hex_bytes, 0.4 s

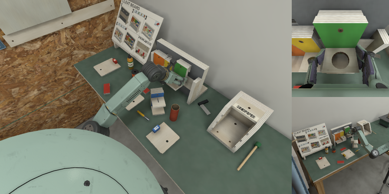R 154 628 627, 59 64 50, 65 0 -76, 80. Base. Camera 784, -2 79 62, 100 3 0

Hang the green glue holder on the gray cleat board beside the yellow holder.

7358088A980284080E6FE800800800
